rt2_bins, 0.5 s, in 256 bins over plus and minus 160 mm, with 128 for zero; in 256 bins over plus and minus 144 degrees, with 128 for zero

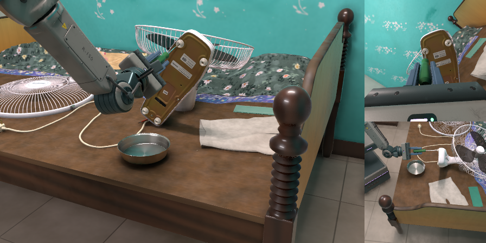R 666 324 759, 69 71 15, 53 -36 -77, 23. Camera 390 -649 1007, 30 87 -39, 94 -33 -2

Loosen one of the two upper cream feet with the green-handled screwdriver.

0 127 129 128 100 100 131 255
